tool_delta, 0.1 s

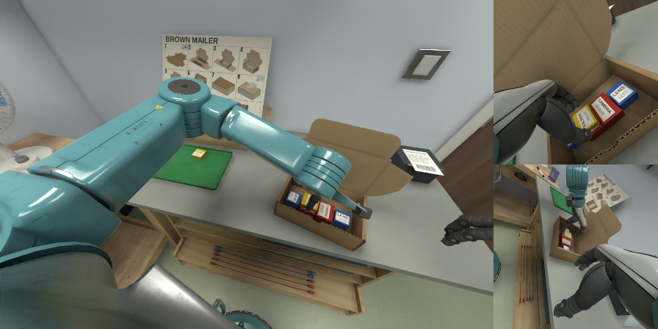R 395 302 77, 0 100 1, -51 0 86, 85, tips 15 -3 124, 21 97 125, 4 97 125. L 186 395 271, 0 100 0, -49 0 -87, 51, tips 15 -14 125, 21 -79 125, 4 -80 126. Base. Head 29 44. Camera 1335, 0 70 72, 100 0 0

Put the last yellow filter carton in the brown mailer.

R500500500500500500499t500500500m500500500 L463503460500500500501t500500500i500500500m500500500 B500500500
